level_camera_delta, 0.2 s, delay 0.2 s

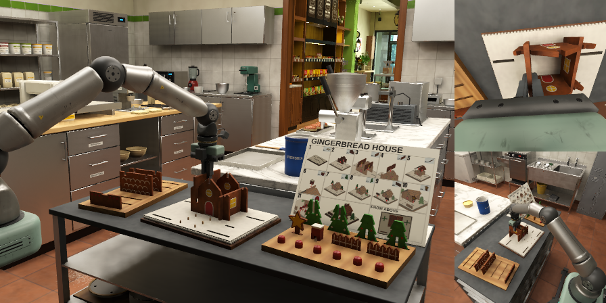R -64 397 1453, 0 100 0, 81 0 -59, 7. Base. Camera 525, 0 20 98, 100 -1 0

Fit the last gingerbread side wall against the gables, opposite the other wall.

R499532501500500500493 B500500500
